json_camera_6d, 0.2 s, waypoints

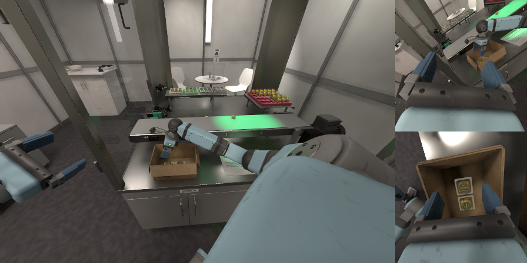R -180 105 742, -41 77 49, -9 -57 82, 80. L -338 53 331, 33 -44 84, 75 65 5, 94. Camera 1318, 0 -82 -57
{"right": {"position": [-0.180, 0.105, 0.742], "rotation": [-0.908, -0.293, -0.299, -0.087, -0.567, 0.819], "gripper": 0.080}, "left": {"position": [-0.338, 0.053, 0.331], "rotation": [0.568, -0.618, -0.543, 0.755, 0.654, 0.045], "gripper": 0.094}}

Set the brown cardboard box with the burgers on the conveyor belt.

{"right": {"position": [-0.170, 0.085, 0.730], "rotation": [-0.913, -0.208, -0.352, -0.167, -0.594, 0.787], "gripper": 0.077}, "left": {"position": [-0.329, 0.066, 0.352], "rotation": [0.563, -0.625, -0.541, 0.759, 0.650, 0.040], "gripper": 0.094}}
